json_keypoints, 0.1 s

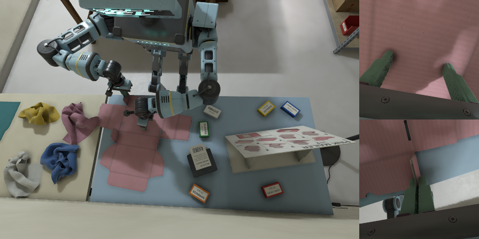R 405 -138 58, 11 1 -99, 2 -100 0, 2. L 525 5 16, 0 -14 -99, -100 -2 0, 80. Base. Camera 809 312 980, -32 -12 -94, -20 98 -6
{"right": {"points": [392.3, -138.6, 177.3, 404.9, -127.0, 58.0, 405.5, -149.0, 58.0]}, "left": {"points": [524.3, 22.1, 134.8, 474.9, 4.3, 15.9, 574.8, 6.3, 16.0]}, "base": [0.0, 0.0, 0.000]}

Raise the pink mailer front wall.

{"right": {"points": [408.2, -139.3, 180.5, 412.5, -129.1, 60.6, 412.9, -149.1, 60.6]}, "left": {"points": [523.9, 21.5, 124.0, 474.4, 3.6, 5.1, 574.4, 5.4, 5.3]}}
